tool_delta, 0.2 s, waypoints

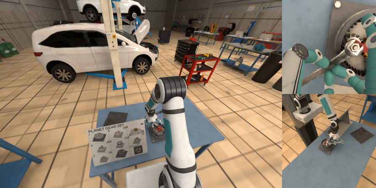R 109 806 547, 14 99 10, -51 16 -84, 11, tips 0 -14 132, 89 -29 145, 8 11 133, -8 11 132, -89 -29 145. Base. Camera 883, 0 63 78, 100 0 0

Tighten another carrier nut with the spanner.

R501501500501499497489t500507493i501500500m500495499r501495497l500500500 B500500500
